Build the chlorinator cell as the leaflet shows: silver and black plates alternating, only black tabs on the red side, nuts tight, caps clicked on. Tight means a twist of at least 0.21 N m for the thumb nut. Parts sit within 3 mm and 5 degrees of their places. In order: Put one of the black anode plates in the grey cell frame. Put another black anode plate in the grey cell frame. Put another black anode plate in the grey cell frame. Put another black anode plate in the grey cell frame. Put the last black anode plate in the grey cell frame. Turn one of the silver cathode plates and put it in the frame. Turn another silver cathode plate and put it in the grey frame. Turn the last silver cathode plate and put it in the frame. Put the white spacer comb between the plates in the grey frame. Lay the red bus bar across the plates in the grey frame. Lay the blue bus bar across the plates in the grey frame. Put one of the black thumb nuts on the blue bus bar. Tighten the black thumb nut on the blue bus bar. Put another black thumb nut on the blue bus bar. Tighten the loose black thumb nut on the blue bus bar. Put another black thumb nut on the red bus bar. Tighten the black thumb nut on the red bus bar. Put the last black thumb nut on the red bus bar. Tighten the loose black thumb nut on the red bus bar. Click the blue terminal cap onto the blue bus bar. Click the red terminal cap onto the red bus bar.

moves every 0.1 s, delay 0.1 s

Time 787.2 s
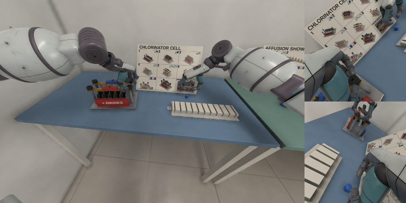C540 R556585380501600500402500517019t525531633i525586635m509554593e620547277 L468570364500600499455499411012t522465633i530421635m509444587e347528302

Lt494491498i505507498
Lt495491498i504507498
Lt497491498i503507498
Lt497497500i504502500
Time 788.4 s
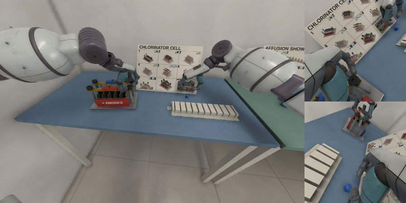C540 R556585380501600500402500517019t525531633i525586635m509554593e620547277 L468570364500600499455499411017t521468633i530417635m509444587e348528302

Lt502495499i498507499
Lt501493499i500509499
Lt499493499
Lt498494499i502505499
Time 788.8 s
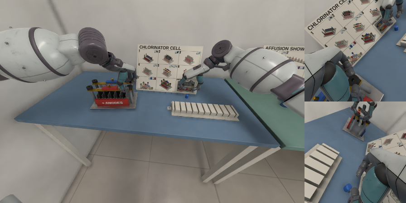C540 R556585380501600500402500517019t525531633i525586635m509554593e620547277 L468570364500600499455499411013t525466633i526421635m509444587e347528302

Lt497494498i504505498
Lt496493498i505506498
Lt495492498i506506498
Lt494492498i505507498
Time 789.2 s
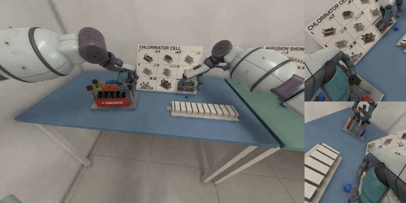C540 R556585380501600500402500517019t525531633i525586635m509554593e620547277 L468570364500600499455499411012t521465634i531422635m509444587e348528302

Lt495491498i504507498
Lt496490498i503507498
Li501507498
Lt496498499i503500500
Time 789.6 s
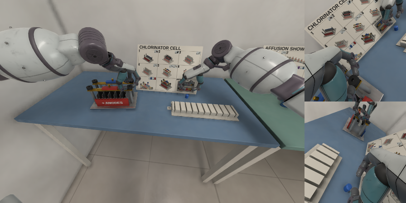C540 R556585380501600500402500517019t525531633i525586635m509554593e620547277 L468570364500600499455499411007t512462634i539426635m509444587e347528302

Lt496501499i504497500
Lt497502500i503496500
L500501501t502504500i499495500
Lt510505500i492494500
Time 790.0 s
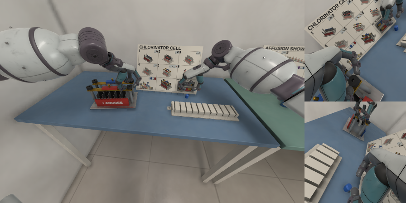C540 R556585380501600500402500517019t525531633i525586635m509554593e620547277 L468570364500600499455499411009t508462633i543423635m509444587e347528301

Lt515505500i487494500
Lt514504500i487496500
Lt509500500i492500500
Lt504496499i497505499
